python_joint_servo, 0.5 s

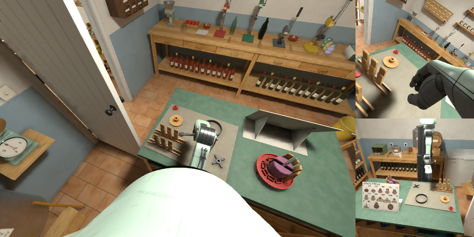R joints 19 -2 131 7 -92 -2, 505 -93 190, 2 7 -100, 98 -22 0, 18, tips 20 37 149, 31 75 150, 8 75 150, -13 48 80. Torso joints 794. Base. Camera 104 2 895, 59 2 -80, 3 -100 0
arm.servo_j([0.326, -0.032, 2.290, 0.117, -1.613, -0.038])
arm.gripper.move(0.018)
arm.move_thumb(0.020, 0.037, 0.149)
arm.move_index(0.031, 0.075, 0.150)
arm.move_middle(0.008, 0.075, 0.150)
arm.move_ring(-0.013, 0.048, 0.080)
torso.move(0.794)
base.move(0.000, 0.000, 0.000)

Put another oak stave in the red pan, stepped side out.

arm.servo_j([0.023, 0.008, 2.191, -0.027, -1.511, 0.444])
arm.move_index(0.030, 0.075, 0.150)
